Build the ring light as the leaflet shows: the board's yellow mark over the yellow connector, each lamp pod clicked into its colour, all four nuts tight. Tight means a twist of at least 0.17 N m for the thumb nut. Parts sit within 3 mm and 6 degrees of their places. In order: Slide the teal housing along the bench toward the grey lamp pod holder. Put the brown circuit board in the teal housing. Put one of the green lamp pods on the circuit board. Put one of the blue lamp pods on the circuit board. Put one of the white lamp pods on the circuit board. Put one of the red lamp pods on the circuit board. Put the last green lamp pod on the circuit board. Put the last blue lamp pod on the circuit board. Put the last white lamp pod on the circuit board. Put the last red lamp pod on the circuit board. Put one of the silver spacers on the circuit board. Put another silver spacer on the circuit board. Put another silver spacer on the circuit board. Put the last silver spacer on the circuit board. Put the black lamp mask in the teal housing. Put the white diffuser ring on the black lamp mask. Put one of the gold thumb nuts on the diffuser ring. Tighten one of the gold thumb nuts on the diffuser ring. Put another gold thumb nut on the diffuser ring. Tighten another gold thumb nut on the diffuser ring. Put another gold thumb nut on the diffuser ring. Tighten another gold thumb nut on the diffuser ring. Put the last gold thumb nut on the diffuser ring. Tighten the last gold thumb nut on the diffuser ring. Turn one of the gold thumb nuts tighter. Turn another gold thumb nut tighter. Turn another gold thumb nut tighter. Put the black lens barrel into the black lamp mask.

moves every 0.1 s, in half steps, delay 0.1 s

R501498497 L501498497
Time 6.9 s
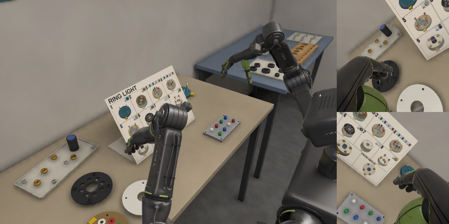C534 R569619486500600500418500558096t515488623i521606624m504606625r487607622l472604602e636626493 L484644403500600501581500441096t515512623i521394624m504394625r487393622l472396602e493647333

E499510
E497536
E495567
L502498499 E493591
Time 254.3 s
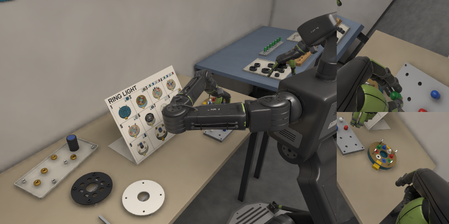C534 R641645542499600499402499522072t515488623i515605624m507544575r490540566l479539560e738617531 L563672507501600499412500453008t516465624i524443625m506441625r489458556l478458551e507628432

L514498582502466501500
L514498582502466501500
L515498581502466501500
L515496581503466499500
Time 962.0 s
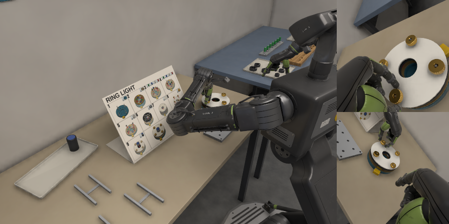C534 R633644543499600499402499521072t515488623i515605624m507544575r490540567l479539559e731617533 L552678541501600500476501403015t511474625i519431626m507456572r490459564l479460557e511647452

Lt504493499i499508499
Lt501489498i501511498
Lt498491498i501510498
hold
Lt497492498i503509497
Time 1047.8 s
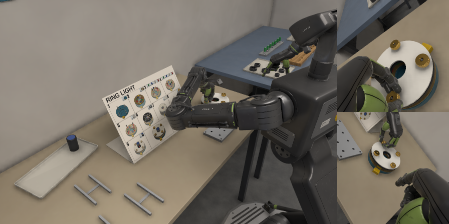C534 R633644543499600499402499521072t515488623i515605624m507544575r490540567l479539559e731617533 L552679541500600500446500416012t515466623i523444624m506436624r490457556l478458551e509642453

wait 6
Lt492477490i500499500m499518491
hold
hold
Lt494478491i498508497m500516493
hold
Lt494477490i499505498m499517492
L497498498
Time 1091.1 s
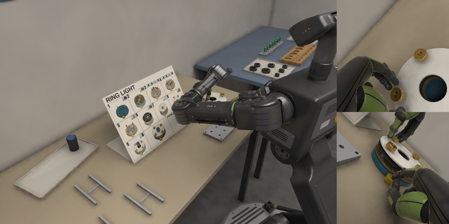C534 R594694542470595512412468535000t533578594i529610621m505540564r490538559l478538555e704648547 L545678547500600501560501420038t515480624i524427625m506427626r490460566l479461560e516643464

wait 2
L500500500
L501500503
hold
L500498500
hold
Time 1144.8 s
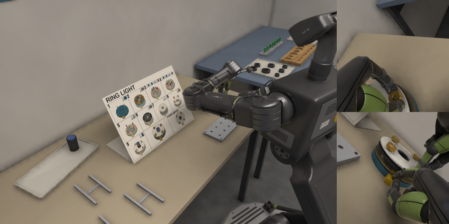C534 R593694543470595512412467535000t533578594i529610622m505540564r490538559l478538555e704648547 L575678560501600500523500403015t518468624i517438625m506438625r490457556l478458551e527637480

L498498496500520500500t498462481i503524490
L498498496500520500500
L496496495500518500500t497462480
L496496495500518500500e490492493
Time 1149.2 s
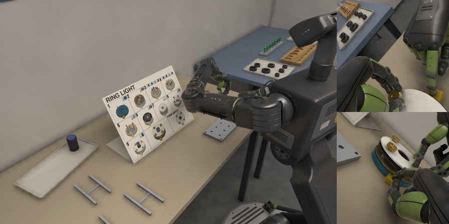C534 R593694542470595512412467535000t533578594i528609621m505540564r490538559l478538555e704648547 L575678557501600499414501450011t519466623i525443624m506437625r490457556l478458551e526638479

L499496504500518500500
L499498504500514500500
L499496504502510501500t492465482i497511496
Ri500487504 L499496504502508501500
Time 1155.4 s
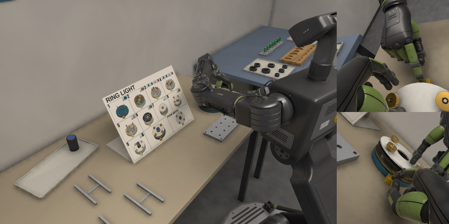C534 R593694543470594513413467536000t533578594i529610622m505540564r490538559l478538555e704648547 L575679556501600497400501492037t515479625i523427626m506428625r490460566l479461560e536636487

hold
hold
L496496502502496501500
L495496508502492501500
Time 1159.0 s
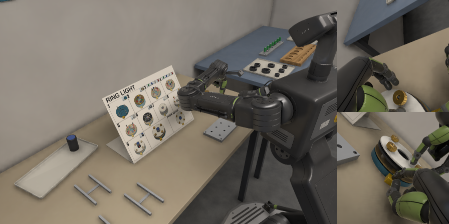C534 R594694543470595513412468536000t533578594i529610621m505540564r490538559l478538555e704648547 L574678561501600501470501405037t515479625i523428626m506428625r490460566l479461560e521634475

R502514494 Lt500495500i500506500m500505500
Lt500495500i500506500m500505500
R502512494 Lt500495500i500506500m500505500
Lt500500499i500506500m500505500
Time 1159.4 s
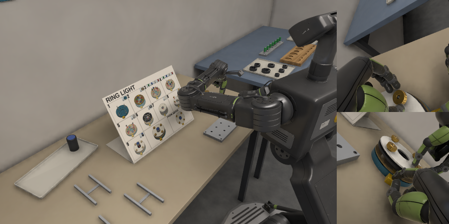C534 R594694543470595513412467536000t533578594i529610621m505540564r490538559l478538555e704648547 L574678561501600501470501405024t515474625i523436626m506435625r490460566l479461560e521634475

Lt500500499i500506499m500505500
R502514494 Li500501499m500505500
Lm500505500
L498498496m500505500
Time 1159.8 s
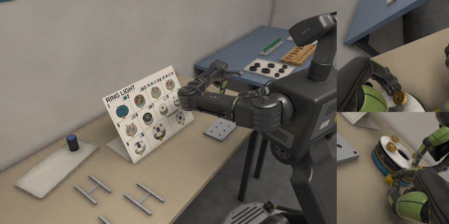C534 R593694543470595513412467536000t533578594i529610621m505540564r490538559l478538555e704648547 L574678561501600501470501405020t515475624i524439625m506441625r490460566l479461560e521634475

Lm500505500
R502512494i500486504 Lt501493499i500502499m500503498
Lt502482496i499508498m499507496r500500498l501499498
Lt503472491i498513496m499512493r500500497
Lt503471489i498514495m499513493l501500497
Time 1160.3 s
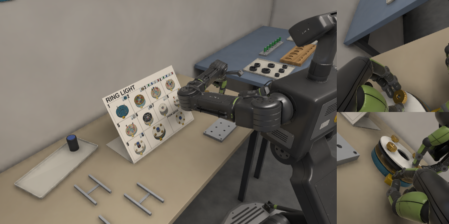C534 R593694543470595513412467536000t533578594i529610621m505540564r490538559l478538555e704648547 L573678561501600501470501405015t515472624i524439625m506444625r490460565l479461559e521634475

Lt503472489i497516494m499514493r500500497l500500497
L501498498500506500500r500500497
L501498498500514500500t504471488i497518493m500514493l500500498
R502514494 L503498499500516500500t505467486i497521492r500499497l501499498
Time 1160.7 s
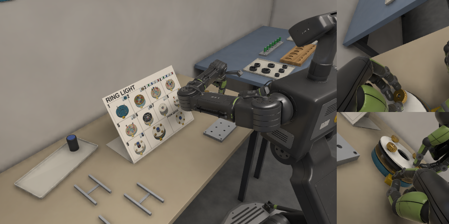C534 R593694543470595513412468536000t533578594i529610621m505540564r490538559l478538555e704648547 L573678560501600501467501406011t515470624i524439625m504449623r490460561l479461555e521634475

L503498499500516500500t505464483i496523490m500511494l501499498
L507500497501518498500t503463482i494524489m498512493r500499497l500499498
R504512493 L506504494500518500500t506468484i492522492m498512494l500500498
L503506495500516500500t508467483r500499498l500499498
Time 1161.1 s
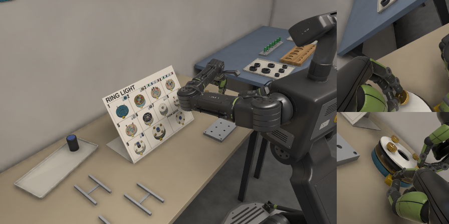C534 R593694543470595513412467536000t533578594i529609621m505540564r490538559l478538555e704648547 L574677561501600502455502411000t511462622i522444624m506454621r490459558l479459553e521634475

R502514494i500487504 L497508498499514502500i500519492m499512493l500499499
L494510498497514501500
L495510497497516501500r500499499l500499499
L495510497499516502500
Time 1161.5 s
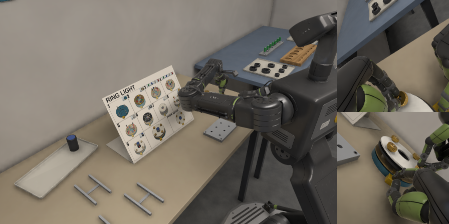C534 R594694543470595513412468536000t533578594i529610621m505540564r490538559l478538555e704648547 L574676561501600502445502416000t512464623i517445624m505456621r490458557l478458551e522635475

Ri501486504 L495510497499516502500
L495510497497514501500
L497510498497514501500
L497510498499516502500
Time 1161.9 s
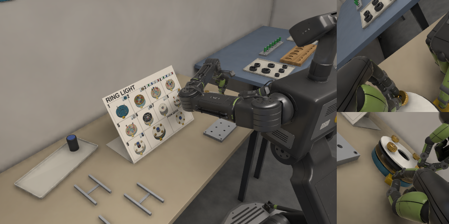C534 R594694543470595513412467536000t533578594i529610621m505540564r490538559l478538555e704648547 L574676561502600502436502423000t514463623i517445625m505457621r490457556l478458551e522636476

L495510497499516502500
L497510498499516502500
L497510498499516502500
L497510498497516501500
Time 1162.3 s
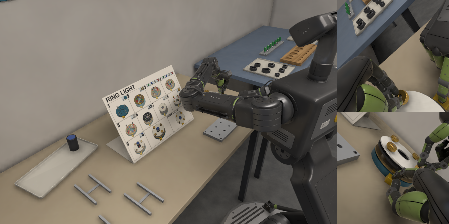C534 R594694543470595513412467536000t533578594i529610621m505540564r490538559l478538555e704648547 L574676561501600502427502432000t516463623i517444625m505459619r490457556l478458551e524636477

L498510496496516502500
L498510496498516503500
L498510496499518502500
L498510496499518502500i503520491m500504498
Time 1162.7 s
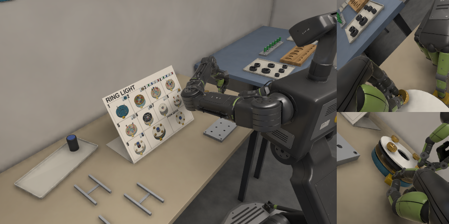C534 R593694543470595513412467536000t533578594i529610621m505540564r490538559l478538555e704648547 L574676561501600502420502441000t517463623i516444625m505462617r490457556l478458551e525636478

L498510496497516501500
L501512496496518502500
L504512491496518502500
L503512488496514502500
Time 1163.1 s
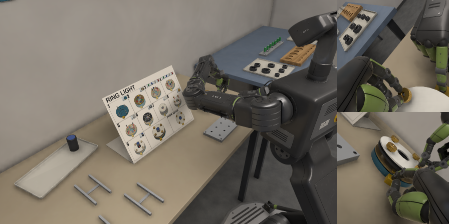C534 R593694543470594513412467536000t533578594i529610621m505540564r490538559l478538555e704648547 L573676562501600502413502450000t518461623i525442626m505465616r490457556l478458551e527636480

L499514487498510503500t502481488i494519491
R502512494i499486504 L493512488498506503500t503486491m500501499
L497498498500500500500t502489493i493514493
Lt501494496i493511494
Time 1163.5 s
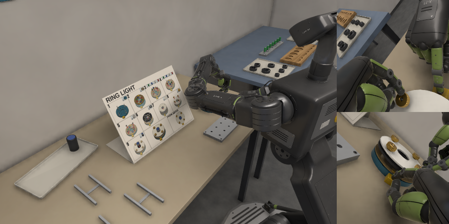C534 R594694543470595512412467536000t533578594i530610621m505540564r490538559l478538555e704648547 L575676561501600501410502456000t518440612i527450623m505464616r490457556l478458551e529637481

Li494512493
Lt503491495i496516493m499501500
Li495513495m499502500
Lm500502499
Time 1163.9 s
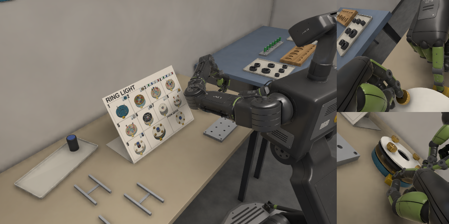C534 R593694543470595513412468536000t533578594i529610621m505540564r490538559l478538555e704648547 L574676561502600501411502455000t516440613i523452622m505465616r490457556l478458551e529637481

Lt502497499i497508496m500496502r500500501l500501501
Lt500516507i500494500m501485505r500500503l501502504
Lt500535511i501481502m501467509r500502508l501503507
Lt499540511i501482502m501469509r500502505l500502505
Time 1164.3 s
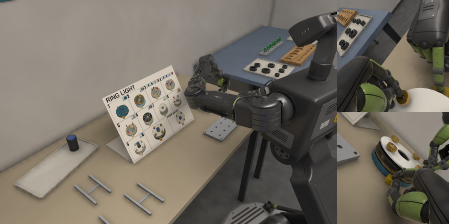C534 R593694543470595513412468536000t533578594i529610621m505540564r490538559l478538555e704648547 L574676561501600501411502455000t516439613i523449623m505463615r490458558l479459553e529636481

Lt499537512i501482503m501471510r500501503
Lt498537511i501482503r500500502l500500502
Li499487502m501480506
Lt499515502i499496500r500500502
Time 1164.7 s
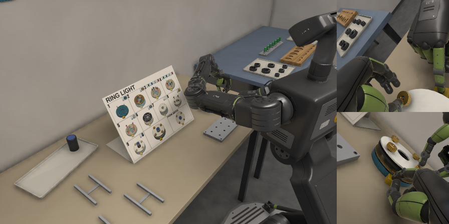C534 R593694543470595513412468536000t533578594i529610621m505540564r490538559l478538555e704648547 L574676561501600501411502455025t515472623i525430625m506434624r490459563l478461558e529636482

R502514494 Lt500505501r500500502l500500501
L499498497t500501500l500500501
hold
hold
hold
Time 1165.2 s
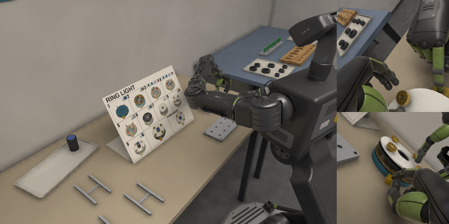C534 R593694543470595513412467536000t533578594i529610621m505540564r490538559l478538555e704648547 L574676561501600501411502455036t515479624i524428625m506427625r490459566l479461559e529637481

hold
Ri500487504
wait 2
L499498497500496500500
L499500497500492500500
L498500496500486500500
Ri500487503 L498500496500480500500
L499500497501472498500
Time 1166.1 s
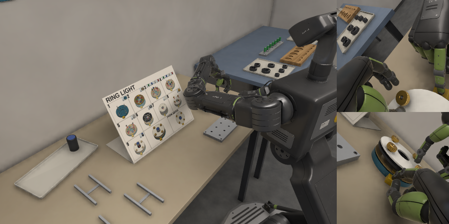C534 R593694543470595513412467536000t533578594i529610621m505540564r490538559l478538555e704648547 L574676561501600501414502449036t515479624i524428625m506427625r490459566l479461559e528637480

L499500494500466500500
L499498494500466500500
Ri500486504 L499498494500466500500
L501500496498464499500e488490490
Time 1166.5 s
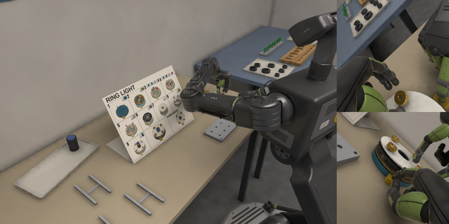C534 R593694543470595513412467536000t533578594i529610621m505540564r490538559l478538555e704648547 L574677561501600502428502430036t515479624i523428625m506427625r490459566l479461559e524637477

L501500496498464499500
L501500496500464500500
L501502496500464500500
L498500496500464500500
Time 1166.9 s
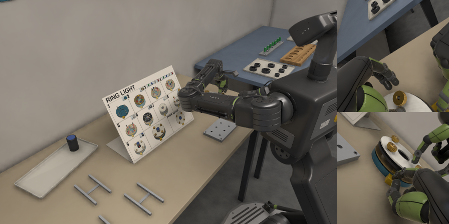C534 R593694543470595513412467536000t533578594i529610621m505540564r490538559l478538555e704648547 L574677560501600501450501414036t515479624i523428625m506427625r490459566l479461559e522635475

L498500496500464500500
Ri499485505 L499502494498464499500
L502502494498466499500
Ri500486505 L501502496500470500500
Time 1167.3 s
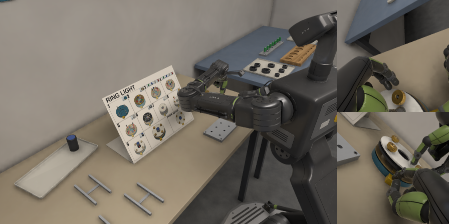C534 R593694543470595513412467536000t533578594i529610621m505540564r490538559l478538555e704648547 L574678560501600501475501403036t515479624i523428625m506427625r490459566l479461559e521635475

Ri500486504 L499500497500476500500e505494508
L499500497500484500500
Ri500487504 L499500497499490502500
L499498497
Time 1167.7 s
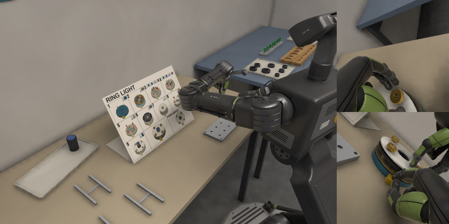C534 R593694543470594513412467536000t533578594i528610622m505540564r490538559l478538555e704649547 L574678560501600501494501400036t515479624i523428625m506427625r490459566l479461559e522635476

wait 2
Ri501488503
Ri501487503
Ri501488503
R503512495i500487503 Lt500495500i500504500m500505500
hold
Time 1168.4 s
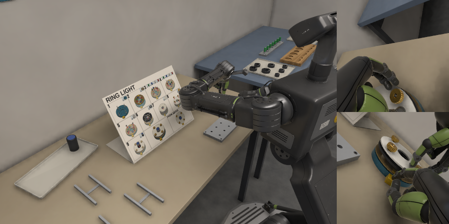C534 R593694543470595513412467536000t533578594i529610621m505540564r490538559l478538555e704648547 L574678560500600500495500400036t515479624i523428625m506427625r490459566l479461559e523635476

R502512494 Li500504500m500505500
Ri500487504 Lt500496500i500504500m500505500
R502514494i500486504 Li500504500m500505500
Lt500497500i500505500m500505500
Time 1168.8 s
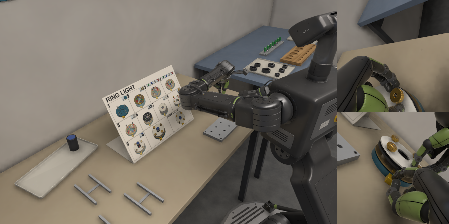C534 R593694543470595512412468536000t533578594i529610621m505540564r490538559l478538555e704648547 L574678560500600500495500400026t515474624i523433625m506433625r490459566l479461559e523635476

R503512495i500486504 Lt500496500i500505500m500503500
Lt500496500i500502500m500500499
R502514494 Lt501494498i500503499m500504498
Lt502479492i498511496m500512495r500500498l500500498
Ri499486505 Lt503472489i498515495m499516494r500500497l501500497
hold
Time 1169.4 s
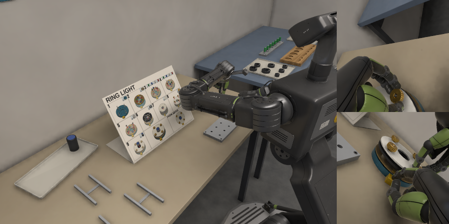C534 R593694543470595513412467536000t533578594i529610621m505540564r490538559l478538555e704649547 L574678560500600500495500400018t515469624i524437625m506437625r490459565l478461559e523635476

Lt503470487i497516494m499515493r500500497l501499497
Lt502474490i497513495m500513494r500500497
R502514497i500487504 Ll500500498
Li498514495r500500497l500500498
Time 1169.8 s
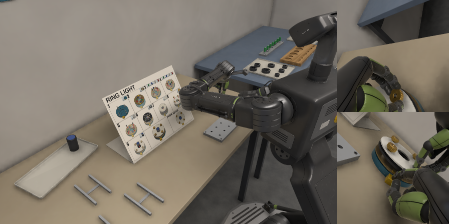C534 R593694543470594513412467535000t533578594i529610622m505540564r490538559l478538555e704649547 L574678560500600500495500400016t516468624i523438625m505438625r490459561l479460555e523635476

Ri500488504 L499498497501506498500
L498498499501512498500r500499497l500499498
R502512494i500487503 L498498499500516500500
L499498497500516500500
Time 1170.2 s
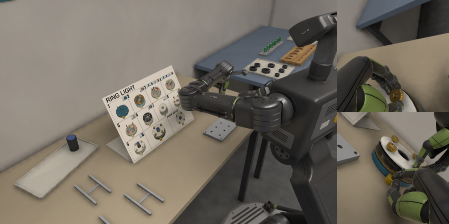C534 R594694543470594513412467535000t533578594i529610622m505540564r490538559l478538555e704648547 L574678560501600501491501400016t516469624i524438625m505438625r490459558l479460553e522635476

L499498497500516500500t500472488i498515495r499499498l500499499
L499498497500516500500t500468486i497516494m500515493
L499496497500516500500t501465483i497519493m500517492r499499499
L501496498500516500500t502464482i496520492m500517491
